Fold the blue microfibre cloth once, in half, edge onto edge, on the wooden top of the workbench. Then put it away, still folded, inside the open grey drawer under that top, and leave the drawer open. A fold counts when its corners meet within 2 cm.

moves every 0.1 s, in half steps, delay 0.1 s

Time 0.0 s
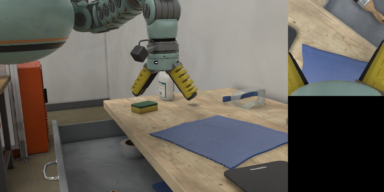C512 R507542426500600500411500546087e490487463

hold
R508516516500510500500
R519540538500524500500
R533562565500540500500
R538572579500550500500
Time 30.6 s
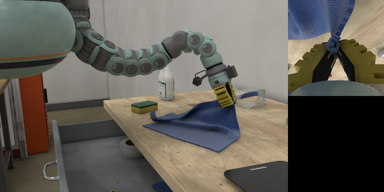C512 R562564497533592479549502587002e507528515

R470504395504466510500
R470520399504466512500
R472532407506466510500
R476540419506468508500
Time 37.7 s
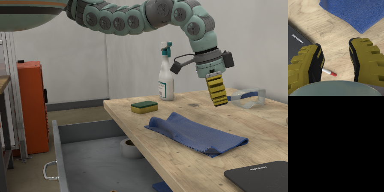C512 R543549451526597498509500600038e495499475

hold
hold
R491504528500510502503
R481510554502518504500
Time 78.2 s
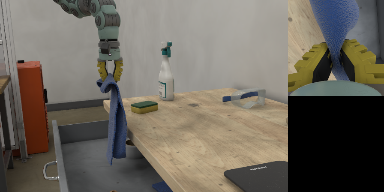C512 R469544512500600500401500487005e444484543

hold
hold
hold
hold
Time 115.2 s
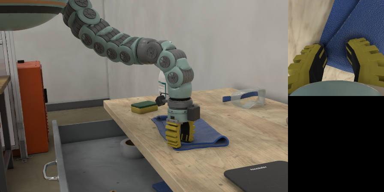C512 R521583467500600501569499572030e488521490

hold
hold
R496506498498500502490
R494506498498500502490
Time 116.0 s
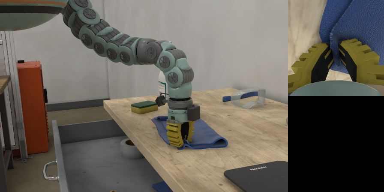C512 R521583467501600500569499572007e488521490

hold
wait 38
R498496500
R500480500
R504466500
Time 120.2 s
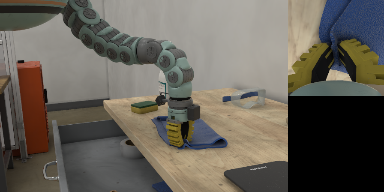C512 R521582467500600500569499572007e488521491

R508460500
R508458500
R508458502
R508464500
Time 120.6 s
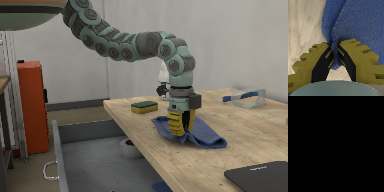C512 R522573467501600500569499572007e490518492

R504482500
hold
hold
hold
hold
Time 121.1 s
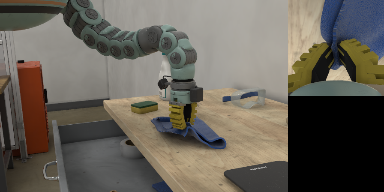C512 R523570467500600500569500572007e491517492

R492510494
R486522490
R484530490
R488530492
R490530494
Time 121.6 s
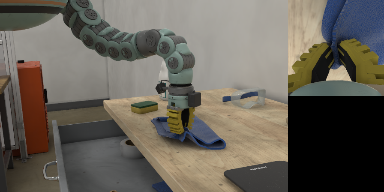C512 R521575465500600500569500572007e489520491

R492528494500500500520
R498518498
hold
R500500500
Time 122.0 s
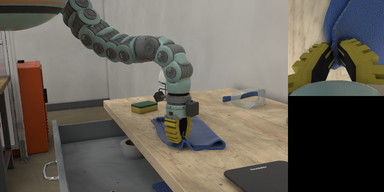C512 R520580464500600500569500572007e488521489

hold
hold
hold
hold
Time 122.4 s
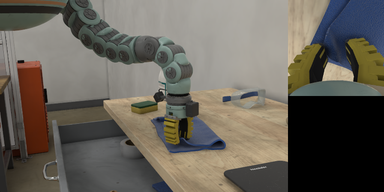C512 R520580464500600500569500572028e488521489

R500506500
R500512500500500500472
R498510500
hold
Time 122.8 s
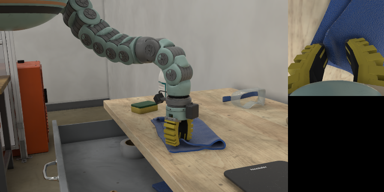C512 R519581464500600501569500572028e488521489

hold
hold
hold
hold
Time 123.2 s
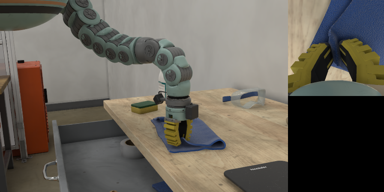C512 R519581464500600500569500572005e487521489

hold
hold
hold
R502498500
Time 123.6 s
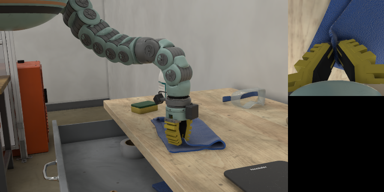C512 R519581464500600500569500572002e487521489

R502488500
R504476500
R504468500
R504466502
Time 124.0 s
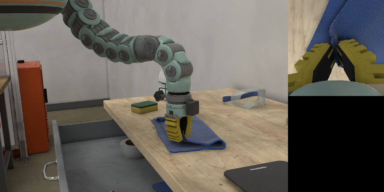C512 R520577464500600500569500572002e488520490

R506462502
R506464502
R504478502
Re508488504
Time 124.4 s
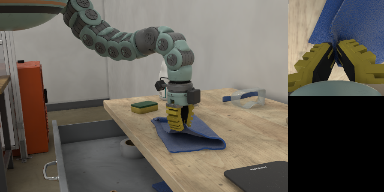C512 R521570465501600500569499572002e489518491

hold
hold
R500500498
hold
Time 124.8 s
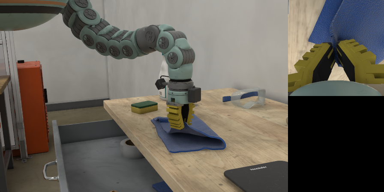C512 R521570465500600500569500572002e490517491

hold
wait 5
R502484500
R504468500
R506460498
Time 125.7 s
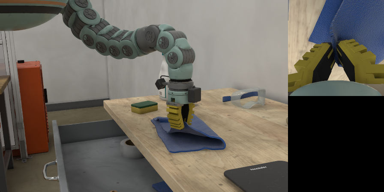C512 R521568464500600500569500572002e490516491

R504464498
R504478498
hold
R500500500
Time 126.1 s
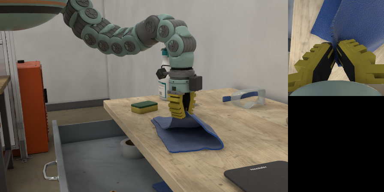C512 R522562464500600500569500572002e491513491

hold
hold
hold
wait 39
R494512494500498500500
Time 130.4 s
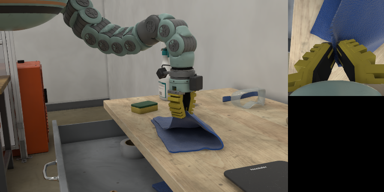C512 R522562464500600500569500572002e491513491

R488526488500496500500
R484534484500494500500
R488534486500492500500
R490534486498492500500
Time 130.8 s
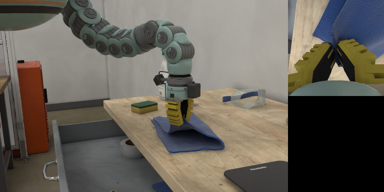C512 R520568462500600501566500575002e489516488

R488534488498492500500
R488536490500492498500
R492534492500494498500
R494532494
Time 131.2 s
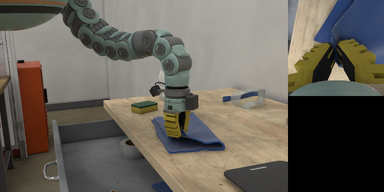C512 R517576459500600500562500578002e487519486

R496526498
R496516498
hold
hold
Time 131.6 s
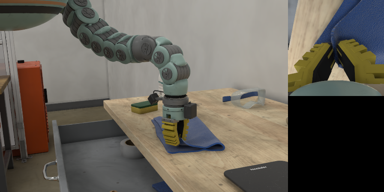C512 R517579459500600500562500579002e486520485

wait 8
R496500498500498500500
R494502498500498500540
R494502498500500500540
R498502500500500500540
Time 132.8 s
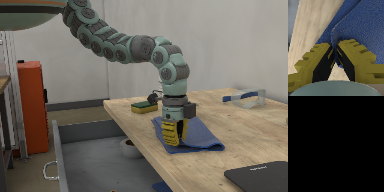C512 R516580459500600500561500579002e486520486

R500500500500500500540
R500500500500500500540
R500500500500500500540
R500500500500500500540
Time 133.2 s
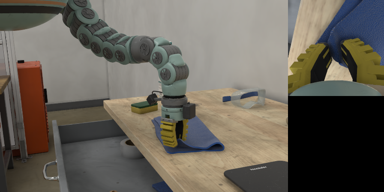C512 R516580459500600500561500579025e486520486

R500500500500500500537
hold
hold
hold
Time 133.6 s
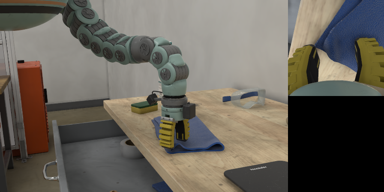C512 R516580459500600500561500579059e486520486

hold
R500498500
R500486500
R500468502
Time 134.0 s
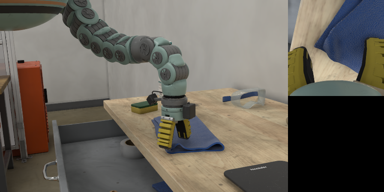C512 R516579458500600500561500579067e486520486

R500446506
R500434508e512480520
R500454508e512482514
R498482504
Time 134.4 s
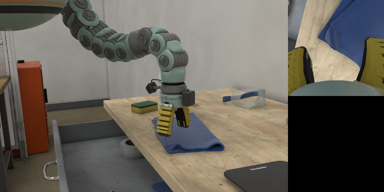C512 R516568460501600500561500579067e487517489

hold
hold
R502500500
hold
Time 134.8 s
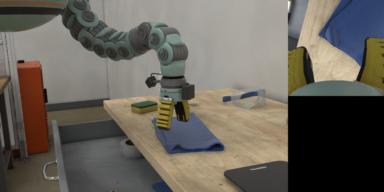C512 R516567460500600500561500579067e487517489

R501498528500492500497
R504496578500474502500
R509498620500460502500e513506618
R509500634500456502500e513490636
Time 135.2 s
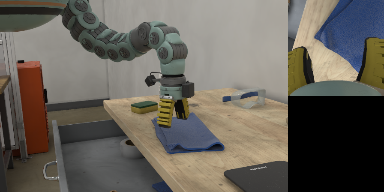C512 R516566470501600500552500585067e488519502

R509498634500454500495e505480634
R505498634500452502500e495482622
R505506632500452502500e485488610
R507514628500454500500
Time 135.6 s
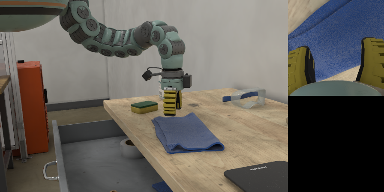C512 R518566497500600500522500598062e488515528

R505524618500458500500
R504534600500464502500e477520555
R504530570500474500500
R503516532
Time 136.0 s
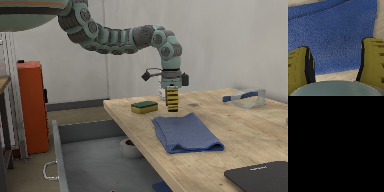C512 R519572519500600500494500600062e483518540

R502504508
hold
hold
R506518500500502500500
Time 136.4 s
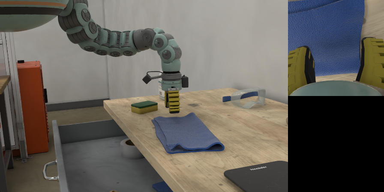C512 R519573522500600500491500600062e483518541

R512534500500506500500
R510542500502508500500
R506540500502508500500
R504534500
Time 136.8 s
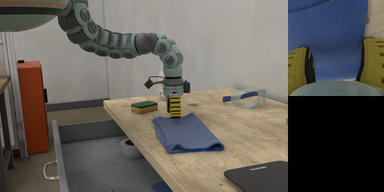C512 R521580522500600500495500600062e484522537

R502526500
R500514500
R500506500500500498497
R500506500500500498506
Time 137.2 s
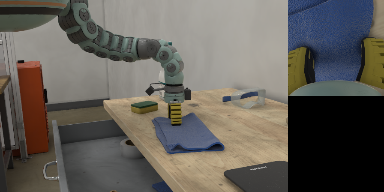C512 R521584522499600500496500600062e484523536

hold
hold
hold
hold
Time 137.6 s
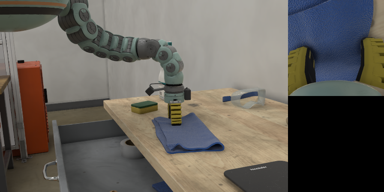C512 R521584522500600500496500600061e484523536

R500506500500500500490
hold
R498506500500500500490
R496508500500500500490
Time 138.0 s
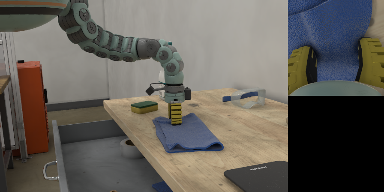C512 R522583522500600500496500600053e484523536

R496508502500498500490
R496508502500498500490
R496508502500500500490
R496508500502500502490
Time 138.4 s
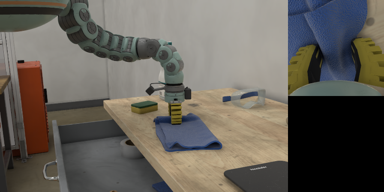C512 R522583522501600499496501600038e484523537

R496510500502500502490
R496508500502500500490
R496508504500500500490
R496508504500500500490
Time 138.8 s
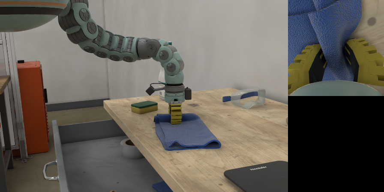C512 R522583521500600500496500600023e484523537

R496508504502500500490
R496508502502498500491
R498508502502498502493
R498508504502500502495
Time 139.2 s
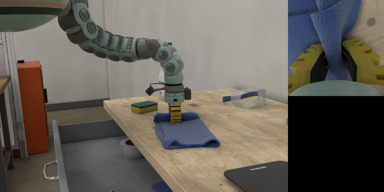C512 R522583521501600499496501600011e484523536

hold
hold
hold
hold
R496504504
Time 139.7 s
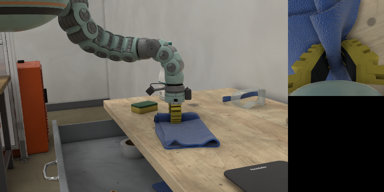C512 R522583521500600500496500600009e484523536

R496498504e498492502
R496486504e498480500
R498472502e500468498
R502460500e500458500
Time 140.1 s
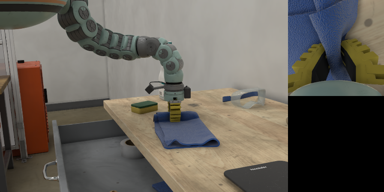C512 R521580522500600500496500600009e484520536

R502450498e500454502
R500446500e500452504
R500452500e500454502
R500458502e500456500
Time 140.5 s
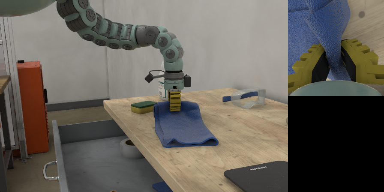C512 R521570522500600500496500600009e484510537

R500456498e500456500
R500456500e500456502
R500460500e500458500
R500460500e500458500
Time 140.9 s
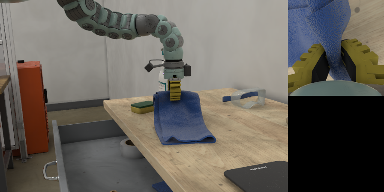C512 R521561522500600500496500600009e484501537

R500460500e500458500
R500460500e498460500
R500458500e498458500
R500456500e500454502
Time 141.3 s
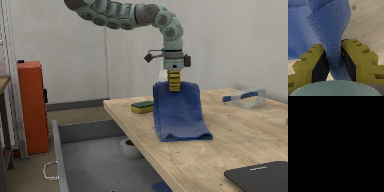C512 R521553522500600500496500600009e484493537

R500458502e500456502
R500460500e500458500
R500460498e500458500
R500460500e500460500
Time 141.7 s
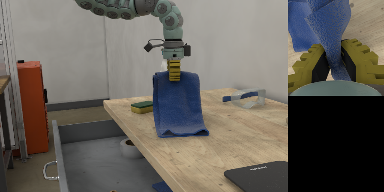C512 R521544522500600500496500600009e484484537

R500460500e498460500
R502456500e500456500
R500456500e500456500
R500460500e500458500
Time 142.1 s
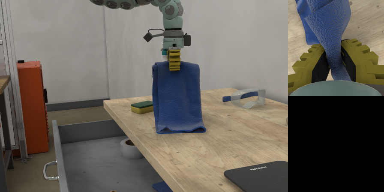C512 R521535522500600500496500600009e484475537

R500470500e498464498
R500480500e498472496
R500490500e498486498
Re500494502
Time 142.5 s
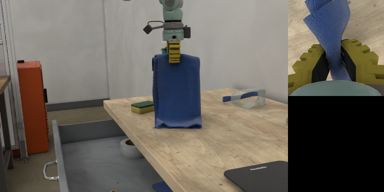C512 R521531522500600500496500600009e484470536

hold
hold
hold
hold
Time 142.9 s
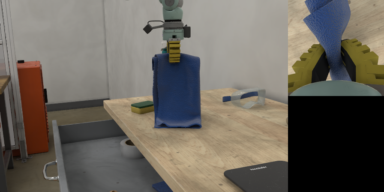C512 R521531522500600500496500600009e484470536

hold
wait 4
R488482486502496500500
R475466471504492500500
R459456459506490500500
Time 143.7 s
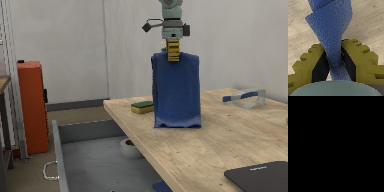C512 R519527519500600502494498600009e483469537

R445456455508486502500
R435462446508484504500e486486488
R425474442508484504500e488482484
R415490444508486504500e484492480
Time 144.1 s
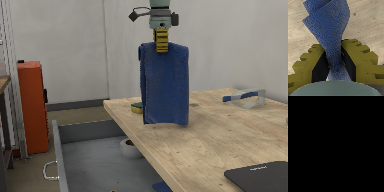C512 R506520509499600507484493598009e479466535

R411500446508488504500e481500478
R409510450506488504500e481506474
R407514454506490504500e481506474
R405520462506490502500e477512473
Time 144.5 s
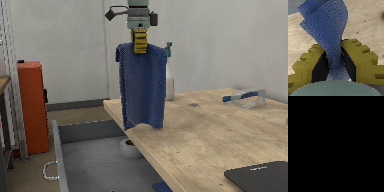C512 R488521499497599512477488596009e475467530

R407524462506492502500e479514469
R411528466506492502500e479518467
R415532470504492502500e481518468
R425530474502494502500e483516470
